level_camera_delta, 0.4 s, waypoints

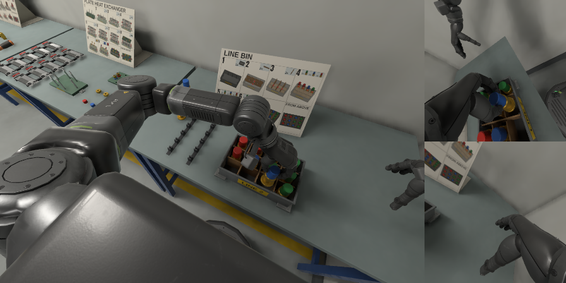R 495 450 157, 0 100 0, 46 0 89, 96, tips 15 -12 123, 21 106 124, 4 106 125, -13 107 122, -28 104 102. L 184 474 211, 1 100 0, -95 1 31, 24, tips 15 -28 124, 24 -67 125, 6 -67 125, -10 -43 56, -22 -42 51. Base. Head 28 56. Camera 1475, 0 83 56, 100 0 0

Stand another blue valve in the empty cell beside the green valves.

R499499500500499500500 L499561500500500501486t503475491i498513496m500511496r500500500l501501502 B500500500
